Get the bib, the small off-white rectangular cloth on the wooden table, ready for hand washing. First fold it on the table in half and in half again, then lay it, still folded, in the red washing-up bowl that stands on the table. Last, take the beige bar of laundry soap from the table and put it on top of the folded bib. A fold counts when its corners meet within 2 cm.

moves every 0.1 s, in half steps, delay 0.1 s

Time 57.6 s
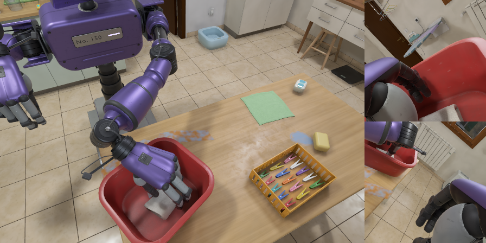C549 R352659398500600499542499409026t526556718i542608719m511608719r483570616l463568605e220621423 L483701333529595487414531540090t525481716i541365720m511365719r483429616l462431603e474640474

L488440507t501491501
L485428513t500492501e460474496
L495414520e477464502
L514412527499500502500
L550436533500498504500
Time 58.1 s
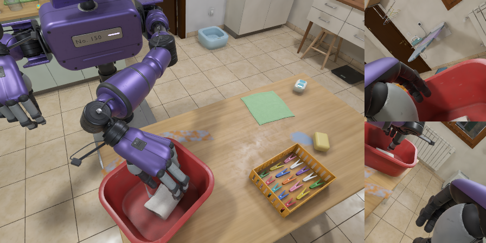C549 R352659398500600499542499409026t526556718i542608719m511608719r483570616l463568605e220621423 L481681336529595486414532540081t526472718i541365720m511365719r483429616l463432604e475629475

L582464538501498507500
L601480540500498509500e579500521
L602482541e576502526
L600478542501498507500e569506527
L601482540501496507500e560508527
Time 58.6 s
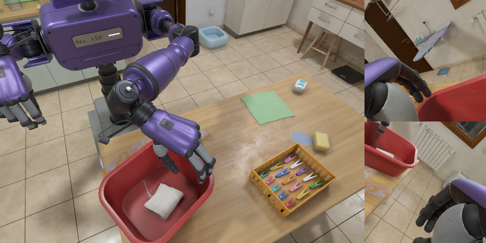C549 R353659398500600499542499409026t526556718i542608719m511608719r483570616l463568605e220621423 L503672345526595484413531539080t526471718i541365720m511365719r483429616l463432604e500623484

L603486539501496507500e556508527
L602488541501496507500e553510528
L600492542e552518530
L598492541500498504500e549514531
L600496542499496506500
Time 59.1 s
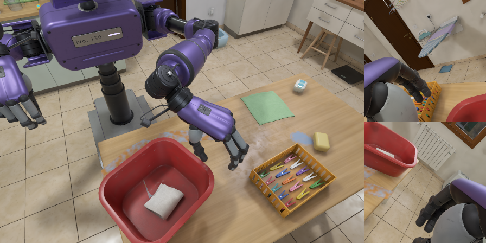C549 R352659398500600499542499409026t526556718i542608719m511608719r483570616l463568605e220621423 L531669356522596483411527537080t526471718i541365720m511365719r483429616l463432604e523622497

L601492540499496506500
L598498541499498506500e540520528
L599500539498498504500e538514532
L600498542498498504500
L597490543496496505500
